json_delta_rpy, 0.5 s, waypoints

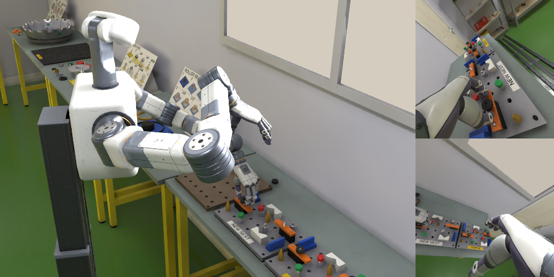R 461 -150 454, 0 0 -100, 100 0 0, 96, tips 15 -12 123, 21 106 124, 4 106 125, -13 107 122, -28 104 102. L 521 109 64, 0 -1 -100, -43 90 -1, 36, tips 15 -21 125, 24 -73 126, 7 -73 126, -10 -41 65, -21 -39 59. Base. Camera 133 -1459 1126, 14 88 -44, 99 -16 -1

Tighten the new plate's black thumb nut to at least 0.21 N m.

{"right": {"position": {"x": 0.2, "y": -0.2, "z": 0.5}, "rotation": {"roll": -0.1, "pitch": 0.0, "yaw": 0.0}}, "left": {"position": {"x": -0.2, "y": -0.6, "z": -0.3}, "rotation": {"roll": -0.1, "pitch": -0.4, "yaw": 57.9}, "thumb": {"thumb_x": 0.1, "thumb_y": -0.1, "thumb_z": 0.0}, "index": {"index_x": 0.0, "index_y": -0.2, "index_z": 0.0}, "middle": {"middle_x": 0.0, "middle_y": 0.1, "middle_z": 0.0}, "ring": {"ring_x": 0.0, "ring_y": -0.1, "ring_z": 1.2}, "little": {"little_x": 0.2, "little_y": -0.1, "little_z": 0.3}}, "base": {"forward": -0.2, "left": 0.3, "turn_left": 0.0}}
